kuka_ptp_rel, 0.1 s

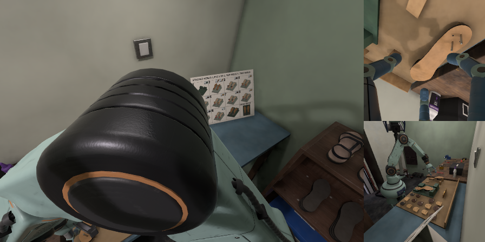R joints -55 23 111 -51 40 -1, 362 362 121, 45 -6 -89, -6 99 -10, 87, tips 0 -52 147, 45 25 147, -44 26 147. Torso joints 280. Base. Camera 43 167 676, 63 -38 -68, -52 -86 0

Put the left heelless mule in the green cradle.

PTP_REL {A1 -0.02, A2 1.45, A3 -1.25, A4 -0.18, A5 -0.16, A6 0.27}
GRIP(86.7)
